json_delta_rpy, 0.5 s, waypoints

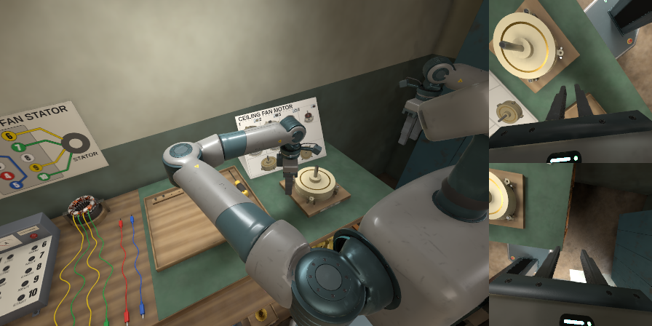R 398 -469 223, 0 0 -100, 0 -100 0, 52. L 485 15 120, 0 0 -100, -85 53 0, 22. Base. Camera -31 391 775, 72 -29 -63, -43 -90 -8

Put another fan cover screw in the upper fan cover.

{"right": {"position": {"x": 0.1, "y": 0.0, "z": 0.0}, "rotation": {"roll": -0.1, "pitch": 0.0, "yaw": 0.0}}, "left": {"position": {"x": 82.7, "y": 193.1, "z": -18.4}, "rotation": {"roll": 0.6, "pitch": 0.0, "yaw": 12.3}}, "base": {"forward": 0.0, "left": 0.1, "turn_left": 0.0}}
